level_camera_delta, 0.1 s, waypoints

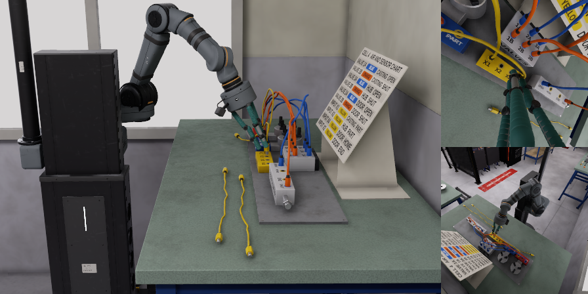R 130 497 1661, 46 89 -7, 88 -46 -13, 18. Base. Camera 1444, 0 29 96, 100 1 0

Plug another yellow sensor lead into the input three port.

R503501500500500499482 B500500500
